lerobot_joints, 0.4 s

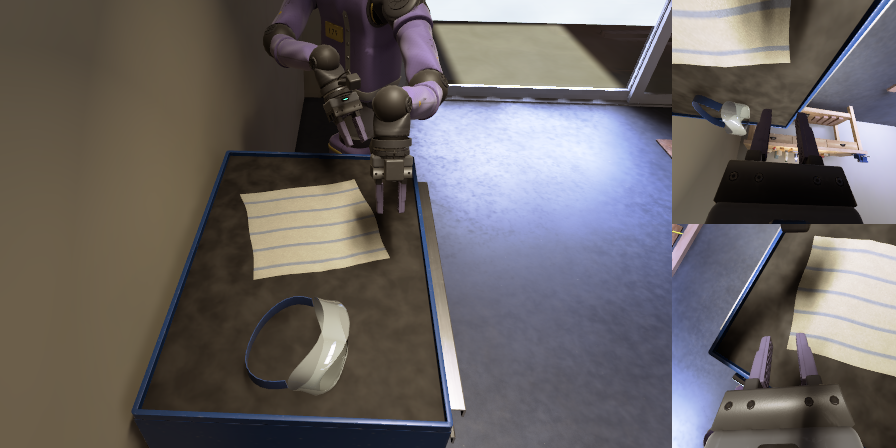R joints 68 -19 -75 72 -123 59 5, 302 279 1076, 11 68 -72, 99 -17 0, 27. L joints 51 51 -11 64 30 -91 32, 415 483 1076, 28 34 -90, -77 64 0, 27. Torso joints 473. Camera 956 910 1640, -51 -54 -67, -73 68 1
{"right_j1.pos": 67.6, "right_j2.pos": -18.6, "right_j3.pos": -75.2, "right_j4.pos": 72.1, "right_j5.pos": -123.1, "right_j6.pos": 58.9, "right_j7.pos": 4.5, "right_grip.pos": 40, "left_j1.pos": 50.6, "left_j2.pos": 51.4, "left_j3.pos": -11.2, "left_j4.pos": 63.6, "left_j5.pos": 30.3, "left_j6.pos": -90.6, "left_j7.pos": 32.1, "left_grip.pos": 40, "t1.pos": 473.2}

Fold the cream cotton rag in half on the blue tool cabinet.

{"right_j1.pos": 70.1, "right_j2.pos": -18.4, "right_j3.pos": -76.1, "right_j4.pos": 73.4, "right_j5.pos": -122.3, "right_j6.pos": 58.9, "right_j7.pos": 6.6, "right_grip.pos": 40, "left_j1.pos": 50.8, "left_j2.pos": 51.4, "left_j3.pos": -9.1, "left_j4.pos": 65.3, "left_j5.pos": 29.5, "left_j6.pos": -92.4, "left_j7.pos": 31.6, "left_grip.pos": 40, "t1.pos": 430.0}
